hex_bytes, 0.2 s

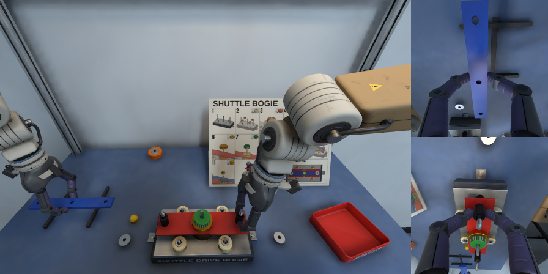R 85 407 235, -21 98 0, 2 0 -100, 16, tips 0 -17 146, 0 16 147. L -377 432 293, 9 100 0, -2 0 100, 23, tips 0 19 145, 0 -21 146. Base. Camera 507, 0 59 81, 100 0 0

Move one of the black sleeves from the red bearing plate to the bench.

7FA800801800800800FFF80091575C8006906F78E983895A800800800EEF800800800800800800800800800
